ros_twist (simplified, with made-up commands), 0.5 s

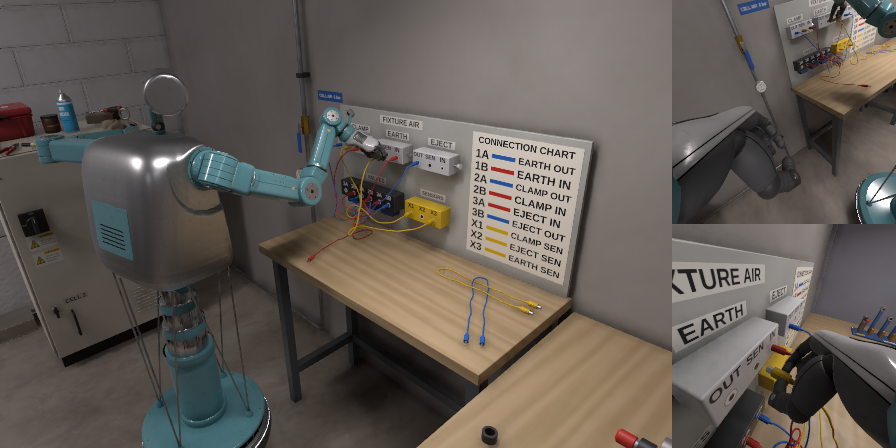R 628 -407 312, 54 -13 -83, -21 -98 2, 3, tips 18 33 106, 18 58 108, 7 45 63. L 311 353 230, -18 -38 -91, -91 42 0, 8, tips 18 -30 107, 18 -63 108, 6 -43 74. Base. Camera -737 -1224 790, 73 55 -41, 58 -81 -6

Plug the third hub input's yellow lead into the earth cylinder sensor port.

right_twist: {linear: {x: 0.031, y: -0.007, z: -0.004}, angular: {x: 0.02, y: 0.05, z: 0.11}}
right_gripper: {position: 0.000}
right_thumb: {thumb_x: 0.000, thumb_y: 0.000, thumb_z: 0.000}
right_index: {index_x: 0.000, index_y: 0.000, index_z: 0.000}
right_middle: {middle_x: 0.000, middle_y: 0.000, middle_z: 0.000}
left_twist: {linear: {x: 0.000, y: 0.000, z: 0.000}, angular: {x: 0.00, y: 0.00, z: 0.00}}
left_gripper: {position: 0.008}
left_thumb: {thumb_x: 0.000, thumb_y: 0.000, thumb_z: 0.000}
left_index: {index_x: 0.000, index_y: 0.000, index_z: 0.000}
left_middle: {middle_x: 0.000, middle_y: 0.000, middle_z: 0.000}
cmd_vel: {linear: {x: 0.000, y: 0.000}, angular: {z: 0.000}}
